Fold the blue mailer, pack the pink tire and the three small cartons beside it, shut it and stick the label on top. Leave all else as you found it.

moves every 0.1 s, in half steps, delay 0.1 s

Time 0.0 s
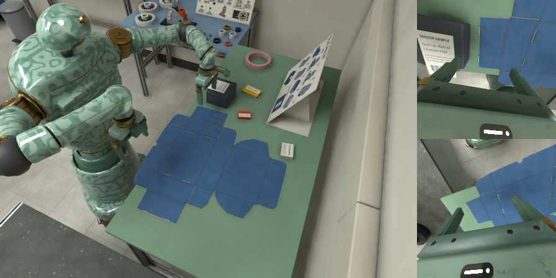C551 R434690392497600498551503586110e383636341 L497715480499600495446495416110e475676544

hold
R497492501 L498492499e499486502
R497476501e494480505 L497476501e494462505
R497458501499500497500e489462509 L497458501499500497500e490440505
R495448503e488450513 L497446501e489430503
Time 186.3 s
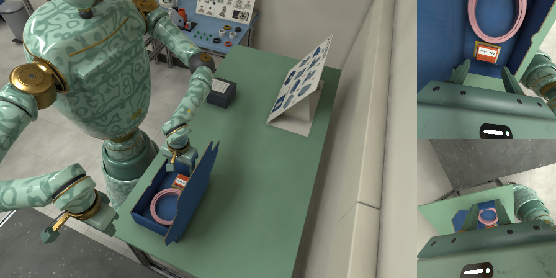C551 R432672311503600496410505544036e363637321 L477712381495600500412496547070e494653449

R499458502e501456504 L497458501e487456502
R499456502e501456503 L499458502e487456502
R500462500500500500500e501456504 L500464500e487460502
R500478500e501466503 L500476500e487472502
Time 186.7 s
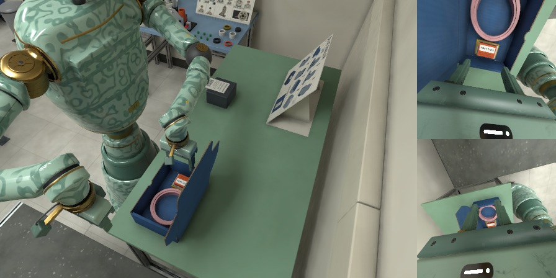C551 R432663311503600496410505544036e363628321 L477703381495600500412496547070e492643450

Re501484503
hold
R502498501500500500500 L502500501
L502498501500500500500
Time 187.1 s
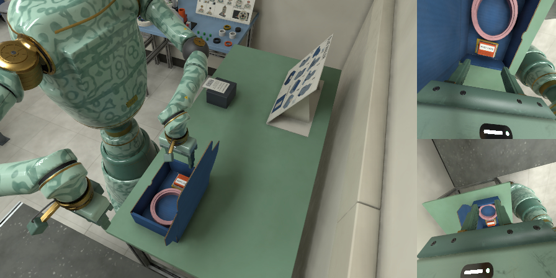C551 R432660311503600496410504544036e363624322 L477700381495600500412496547070e489639450

hold
hold
R499498502 L499498502 B500499500
R501498504 L501498504 B500498500
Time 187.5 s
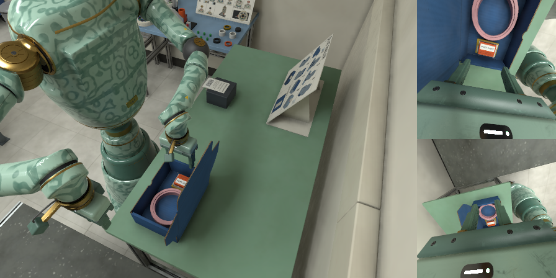C551 R432660311503600496410504544036e363624322 L478700381495600500412495547070e490639450

R502500507 L502500507 B500497500
R503500509 L505500510 B500495500
R505498512 L505498512 B500494500
R506498514 L507498513 B501493500
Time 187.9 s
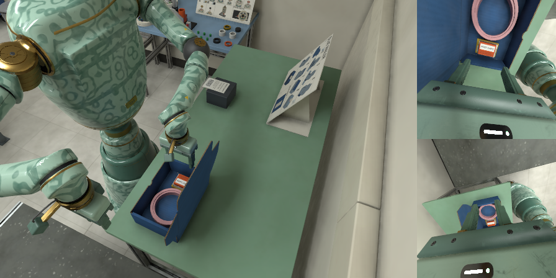C551 R432660311503600496410504544036e363624321 L478700381495600500412496547070e490640450

R507498517 L508498515 B501491500
R511498518 L510500520 B500490500
R511498518 L509500519 B500489500
R510498522 L510498522 B501488500
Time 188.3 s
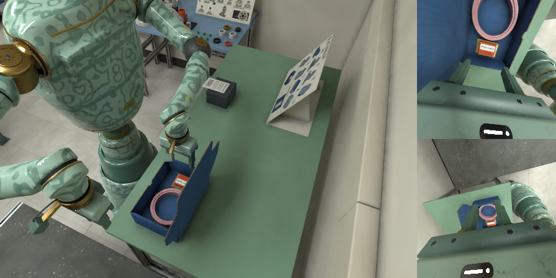C551 R432660311503600496410504544036e363624317 L478700381495600500412496547070e491640450

R511500524 L511498524 B501487501
R513500525 L513500525 B500486501
R513498527 L513500527 B500485500
R512498529 L513498527 B501484500
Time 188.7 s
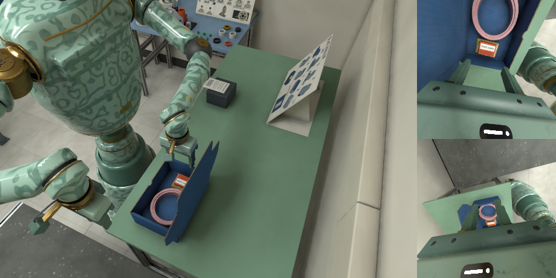C551 R433660311503600496410504544036e363625312 L478700382495600500412496547070e492640450

R514500528 L516498528 B501484500
R516500528 L518500529 B501484500
R517498533 L516500530 B501483500
R515498532 L515500532 B501482501
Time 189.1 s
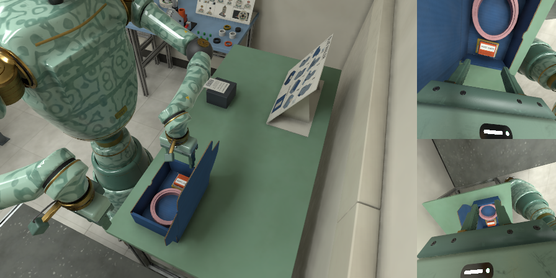C551 R433661311503600496410504544036e363625306 L478700381495600500412496547070e493640450

R514500529 L513500531 B500483501
R516500530 L515500532 B500483500
R517498533 L515498532 B501483500
R515498532 L516498530 B501483500
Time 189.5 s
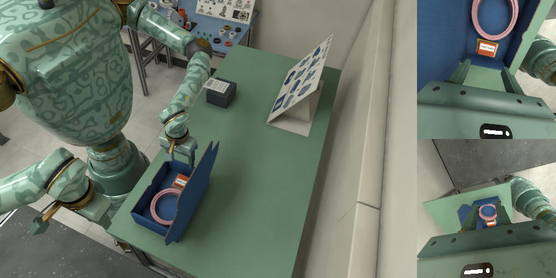C551 R433660311503600496410504544036e364625300 L478700382495600500412496547070e492640450

R516498530 L516500528 B501483500
R514498529 L514500528 B501483500
R514500529 L514498529 B501484501
R514500528 L514498528 B500485501
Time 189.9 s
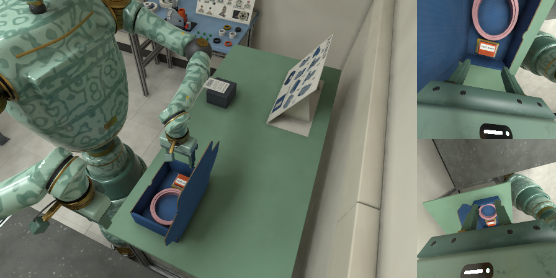C551 R433660311503600496410504544036e366625293 L478700381495600500412496547070e492640450

R515498526 L514498528 B500485500
R511498524 L511500524 B501486500
R510500522 L510500522 B501488500
R512500523 L512500521 B500488500
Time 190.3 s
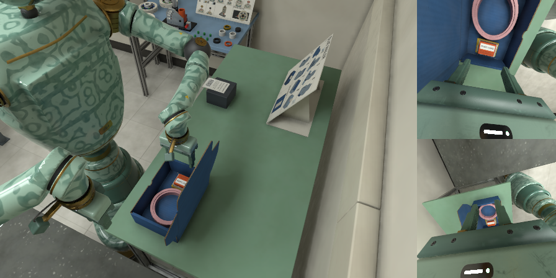C551 R433660311503600496410504543036e368625288 L477700382495600500412496547070e491640450

R510498522 L510498520 B500489500
R505498516 L507498519 B501490500
R506498514 L506500514 B501492500
R508500513 L507500513 B500493501
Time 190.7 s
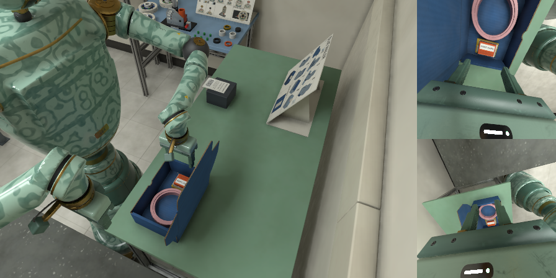C551 R432660311503600496410504544036e369625285 L477700381495600500412496547070e490639451

R507498513 L505500510 B500494500
R501498509 L503498509 B500496500
R501498504 B500497500
L501500504
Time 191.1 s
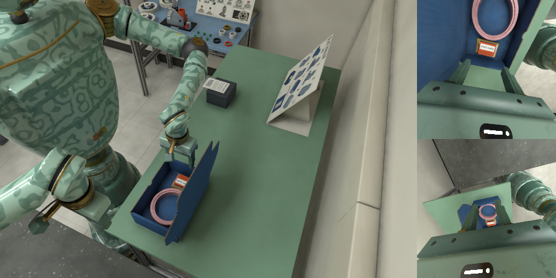C551 R433660311503600496410504543036e370625283 L477700381495600500412496547070e489639451

L501500503
R499500502
hold
hold
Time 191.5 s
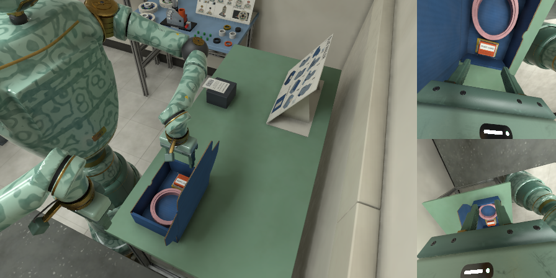C551 R433660311503600496410504543036e370625283 L478700382495600500412496547070e489639451

hold
R515504498502500501496 L510488509499500502496
R536510499506500500500 L523476522497500503500
R561518500512500502500 L537462537496500505496
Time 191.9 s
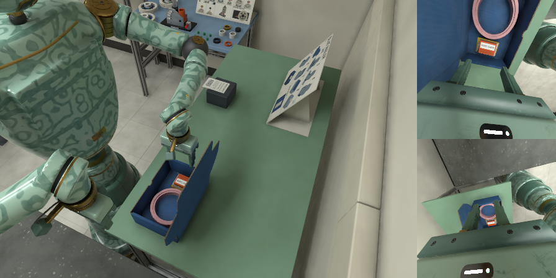C551 R435661311503600498410503543032e371625283 L479699383494600499412495547066e489639452

R579524504514502502500 L543454549496500507500
R583526503515502500500 L546448554495500509496
R581526502515502500500 L548448553495500509500
R577528501515500500500 L553450546495500509496
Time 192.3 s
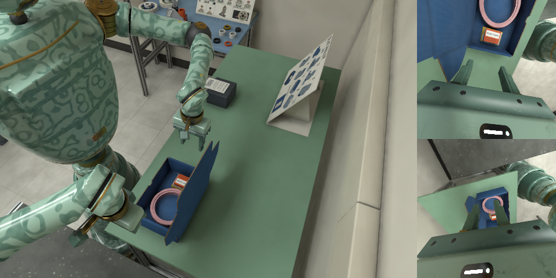C551 R451666311501600508410497544032e383630287 L488689393489599496412492547058e491633464

R575530500513500500500 L556458534495498511500
R563534501509502499500 L564470510495498511496
R547538504 L569484486495500511500
R536538505501500498500 L559500472496500507496
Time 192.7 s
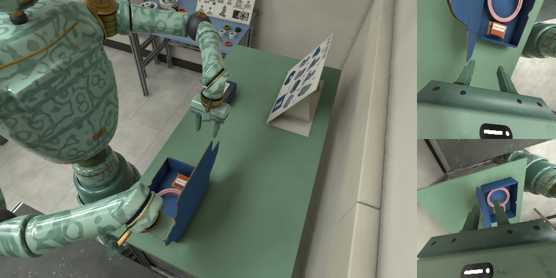C551 R465673311500599517411492544032e396634295 L501682398481598491412487547050e492629472

R528538505 L541512471496500505500
R517538505 L520526477497500501496
R506540506 L505536483
R500538508e496530511 L497540489499500497496
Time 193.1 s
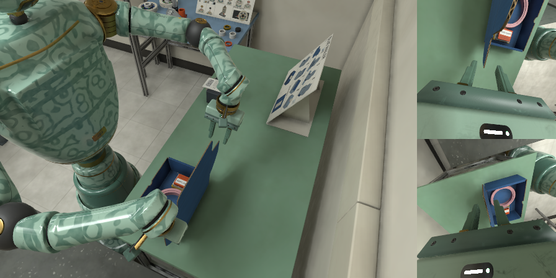C551 R470682312500599517410492544032e401638301 L509685392478597489413485547042e492631465

R498536508 L494538492
R500528508 L495530496501498498496
R500520506 L496522499
L498510499500500500500
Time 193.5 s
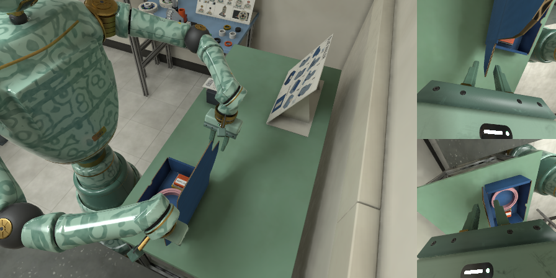C551 R471689313500599517410493544032e401643303 L508693391478597489413486546034e491635463

R499502502
hold
hold
R498500499500500500495 L497500501500500500495
hold
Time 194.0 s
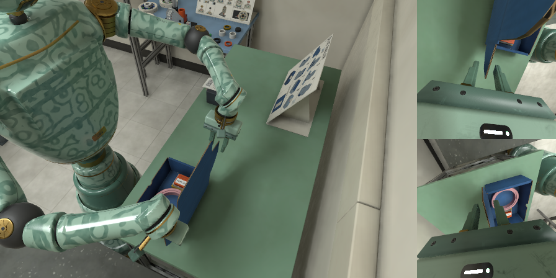C551 R471689314500599517410493544032e401644303 L508694391478597489413486547034e491636463

R498498499500500500495 L500500500500500500495
R500498500501500498495 L500498500
R500498500501500498495 L500498500500500500495
R499500502500500500495
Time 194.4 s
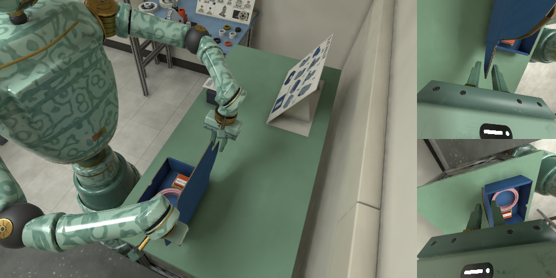C551 R470689314501599517410493544022e400644303 L508694391478597489413486547025e491636463

R499498502500500500495 L497498501500500500495
R499498502500500500495
R498498499500500500495 L499500502500500500495
R498500499500500500497 L500500500
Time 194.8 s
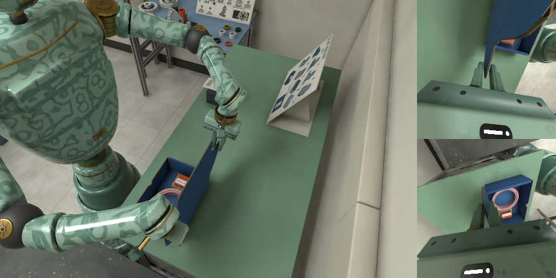C551 R471689314501599517410493544012e400644303 L508694391478597489413486547015e491636463

R500500500500500500497 L500500500500500500497
L498498499
R499500502500500500497 L498498499500500500497
hold
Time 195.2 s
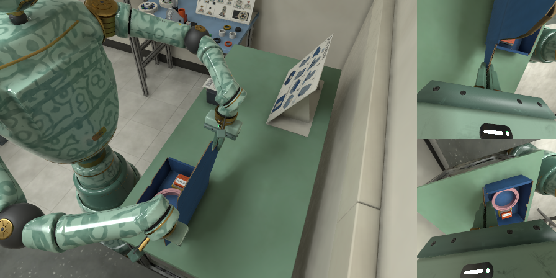C551 R471690314501599517410493544003e400644303 L508694391478597489413486547004e491636463

hold
hold
R495498503500508500500 L496496501500492500500
R492498504497516501505 L492496504500484500505
R490498505497524501500 L488494505501476498500
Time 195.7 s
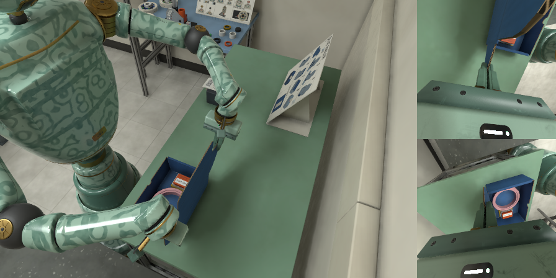C551 R470690314501599517411493546002e400644303 L508694391479597489412486545002e491636463

R488498505497530501500 L486494504503470499500
R487498507496534501500 L484496503503466499500
R487498508496534501500 L484496505501466498500
R488498513496534501500 L482496505501466498500
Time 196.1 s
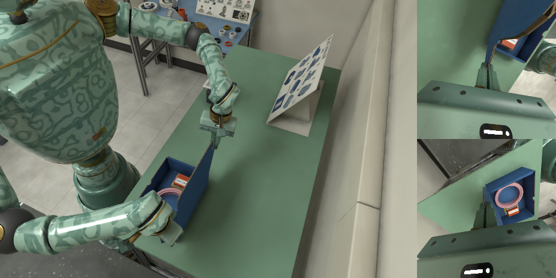C551 R468689315504599514423494563002e396645300 L505693392483598486404487526002e491635466

R488498513497536501500 L482496503503464499500
R488500513497536501500 L483496501503464499500
R489500515496534499500 L483496501501466498500
R487500515496534499500 L481498500501466496500
